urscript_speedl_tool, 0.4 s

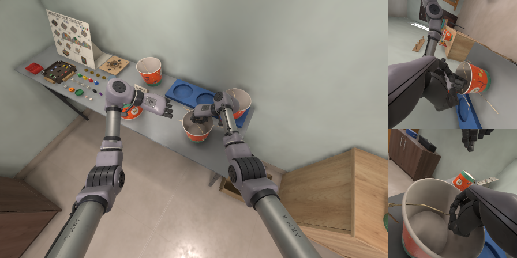R 17 701 416, -22 97 0, -95 -22 22, 0, tips 15 41 109, 21 49 110, 5 43 70, -11 40 62, -27 38 56. L -122 561 388, 36 84 41, -86 14 49, 5, tips 16 -32 109, 22 -60 110, 5 -44 74, -11 -40 66, -27 -38 60. Base. Head 0 62. Camera 1596, 0 88 47, 100 0 0

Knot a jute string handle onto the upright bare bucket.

speedl(in_tool([0.000, 0.001, -0.005, 0.00, 0.00, 0.00]), a=5) # right
rq_move(255) # right
set_thumb([0.000, 0.000, 0.000]) # right
set_index([0.000, 0.000, 0.000]) # right
set_middle([0.000, 0.000, -0.006]) # right
set_ring([0.000, 0.003, -0.006]) # right
set_little([0.000, 0.003, -0.008]) # right
speedl(in_tool([0.000, 0.000, 0.000, 0.00, 0.00, 0.00]), a=5) # left
rq_move(242) # left
set_thumb([0.000, 0.000, 0.000]) # left
set_index([0.000, 0.000, 0.000]) # left
set_middle([0.000, 0.000, 0.000]) # left
set_ring([0.000, 0.000, 0.000]) # left
set_little([0.000, 0.000, 0.000]) # left
set_base([0.000, 0.000, 0.000])
set_head([0.00, 0.00])
